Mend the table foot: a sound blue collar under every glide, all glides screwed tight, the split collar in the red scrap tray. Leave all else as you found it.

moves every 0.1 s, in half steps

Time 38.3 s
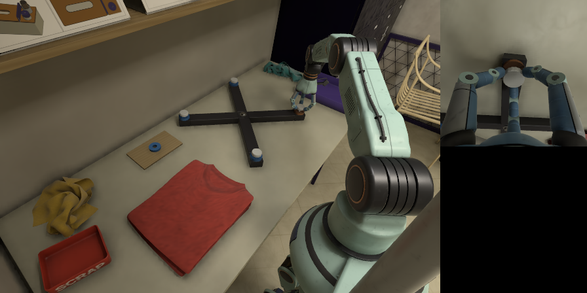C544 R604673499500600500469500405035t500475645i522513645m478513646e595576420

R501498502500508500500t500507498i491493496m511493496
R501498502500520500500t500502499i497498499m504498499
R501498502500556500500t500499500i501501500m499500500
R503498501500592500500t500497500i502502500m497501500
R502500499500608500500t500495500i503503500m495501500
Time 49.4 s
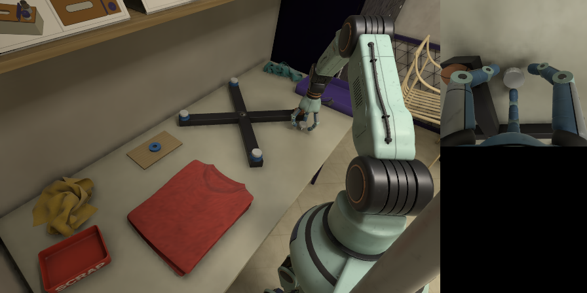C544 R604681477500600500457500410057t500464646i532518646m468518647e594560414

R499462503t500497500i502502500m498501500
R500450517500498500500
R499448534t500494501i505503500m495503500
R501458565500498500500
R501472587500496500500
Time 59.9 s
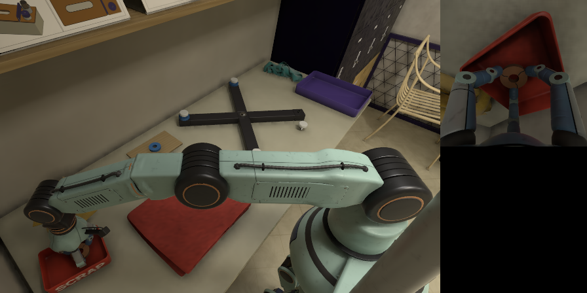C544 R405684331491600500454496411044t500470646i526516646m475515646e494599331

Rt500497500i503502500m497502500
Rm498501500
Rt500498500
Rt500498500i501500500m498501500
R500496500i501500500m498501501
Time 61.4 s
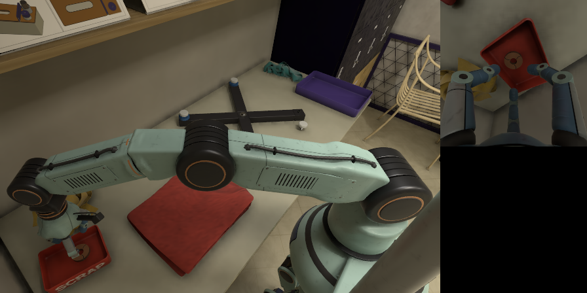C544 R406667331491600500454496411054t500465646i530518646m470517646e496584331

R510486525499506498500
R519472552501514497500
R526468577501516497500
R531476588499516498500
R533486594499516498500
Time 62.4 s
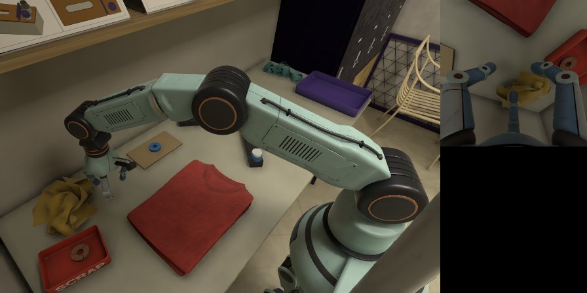C544 R421660372494600500432496427068t500458646i536521646m464521647e504569353

R534500595501516497500t500489500i510506500m490506500
R535500597501516497500t500495500i505503500m495503500
R534500595501516497500t500487500i511506500m488507500
R534500595501516497500t500495500i505502500m495503500
R534502595501516497500t500486500i513507500m487507500
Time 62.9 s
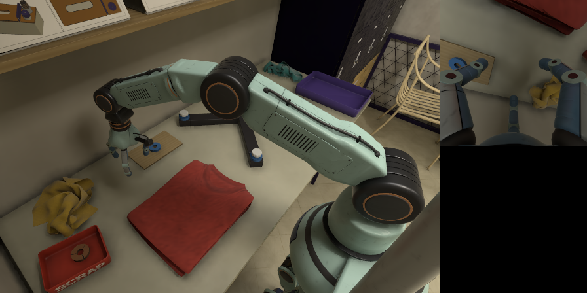C544 R431660401497600501421498439097t500443646i549528647m451528647e508570366

R534506595499516498500t500495500i504503500m496502500
R533512594499516498500t500486500i512507500m488507500
R533518594501516497500
R531528591501516497500
R530536586501516497500
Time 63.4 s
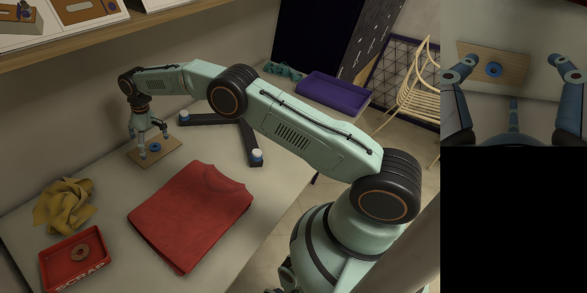C544 R440665426499600500413499451127t500428646i562536647m438536647e511580379

R524538571499516498500
R518534551499516498500
R511520526502510499500
R503506508
hold
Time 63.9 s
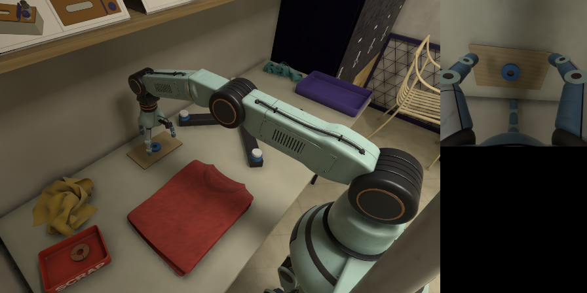C544 R444671435500600500409500459128t500428646i562536647m438536647e513593385

hold
hold
R503526505t500507500i495498500m504498500
R508550509500502500500i492495500m508495500
R508554509i496498500
R503542505i496498500m503498500
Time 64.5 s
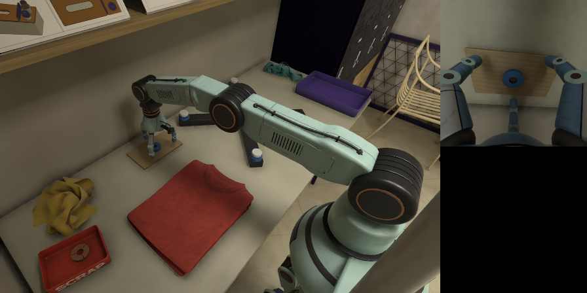C544 R445678437500600500408500460116t500434646i557533647m443533647e513598386

R500532500m502499500
R499524498t500501500
R500514500t500503500i499499500
Ri495497500m505497500
Rt500509501i488493500m512493500
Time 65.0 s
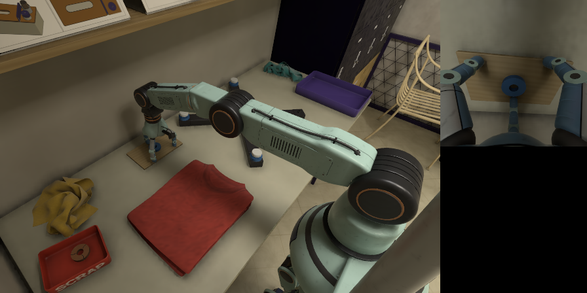C544 R445684437500600500408500460108t500437646i553531647m447531647e513602386

Rt500509501i487493500m513493500
Rt500513500i484490499m517490499
Rt500514499i484491498m516491498
Rt500514498i486491497m515491497
Rt500513498i488493497m513492497
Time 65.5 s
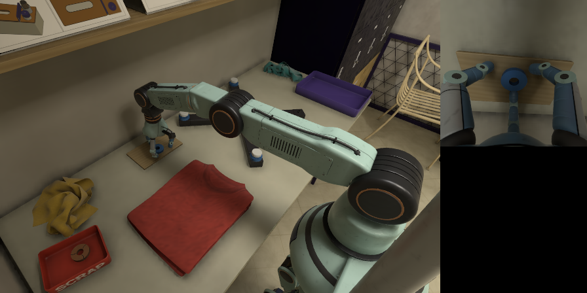C544 R445684437500600500408500460061t500456646i531518645m469518645e513602386

Rt500516497i486492496m514492496
Rt500502501i503502502m497502502
Rt500498501i503502502m497502502
Rt500497501i504502502m497502502
R500502500t500505499i495497499m506497499
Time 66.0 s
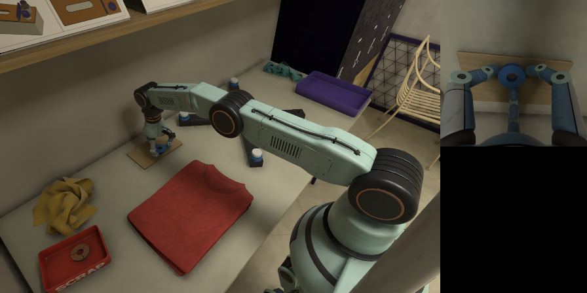C544 R445684437500600500408500460051t500463646i527516645m472516645e513602386

R500504500t500508499i490494498m510494498
Rt500508501i494496501m506496501
Rt500500501i501501501m499500501
Rt500505499i494497498m506497498
Rt500510496i487493494m513493494
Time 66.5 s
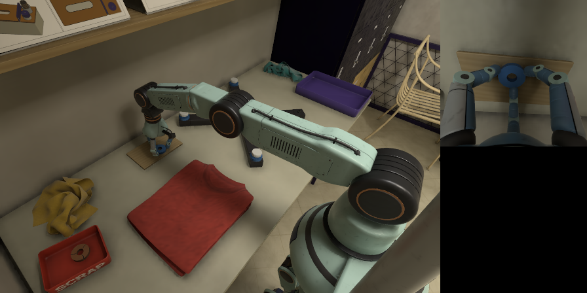C544 R445684437500600500408500460044t500467646i524514646m476514646e513602386

Rt500512496i486492494m514492494
hold
hold
R499494498
R499484498
R498466501
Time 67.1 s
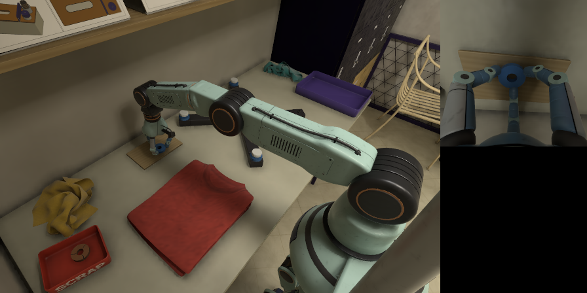C544 R445682437500600500408500460042t500467646i524514645m477514645e513600386

R500460500
R500472500
hold
R500500500
hold
R504496502
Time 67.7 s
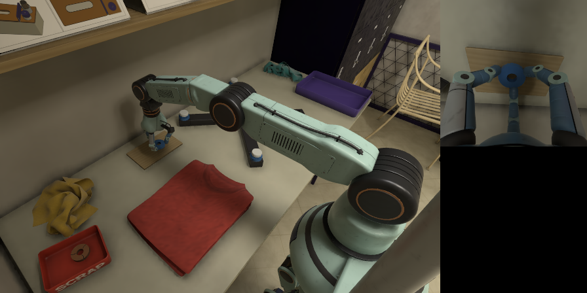C544 R445677437500600500408500460042t500467646i524514645m477514645e513596386

R517476508500496500500
R535452515500492500500
R556438522500492500500
R573440528500492500500
R583452533500490500500
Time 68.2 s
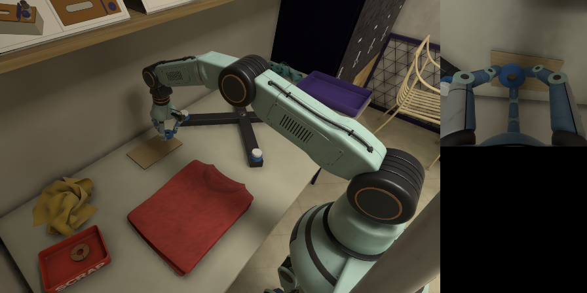C544 R456666442499600501411500455042t500467646i524514645m477514645e519576388

R591466537499490498500
R594478537499492498500
R595490539499492498500
R595496539499490498500
R595500539500490500500
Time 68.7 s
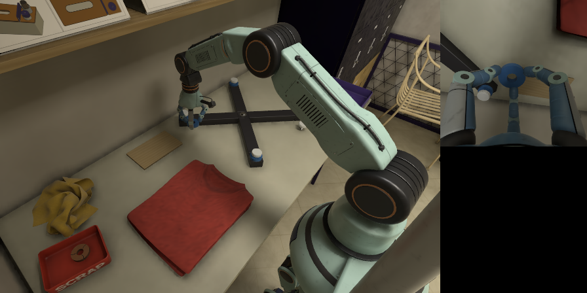C544 R482660452500600500415500447042t500467646i524514645m477514645e533560393

R597500538500492500500
R597498538500492500500
R598500540501492497500
R596500541501490497500
R595500539500490500500
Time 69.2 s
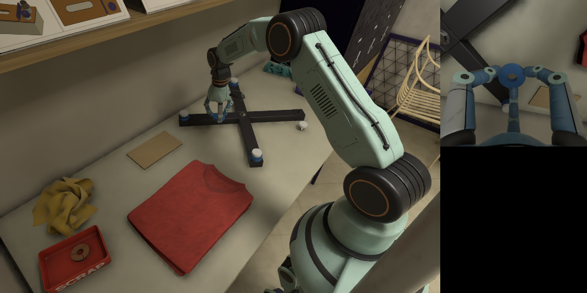C544 R508661462500600500420500440042t500467646i524514645m477514645e546554398

R595500539500492500500
R598500540502492499500
R597500538502490499500
R597498538499490498500
R595500539499492498500
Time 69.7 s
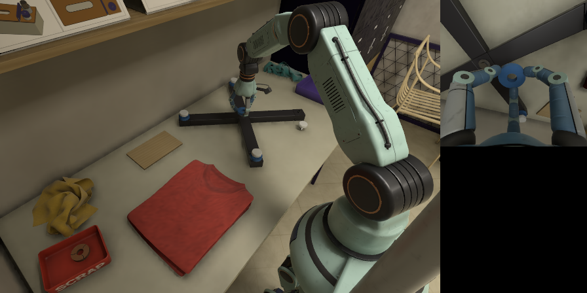C544 R534660473500600500426500433042t500467646i524514645m477514645e559552403

R596502541500492500500
R595500539502492499500
R597500538502492499500
R595500539500490500500
R595502539500490500500
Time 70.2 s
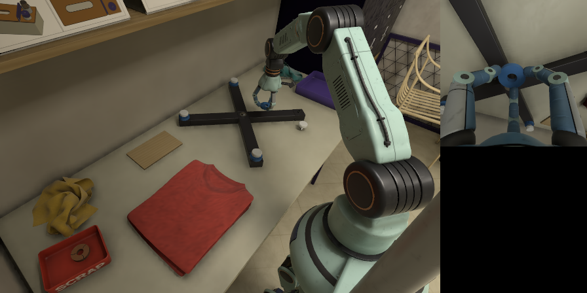C544 R558660482500600500431500428042t500467646i524514645m477514645e572555409

R595502539502492499500
R597504538502492499500
R597506538500492500500
R595510539500490500500
R592510539502490499500
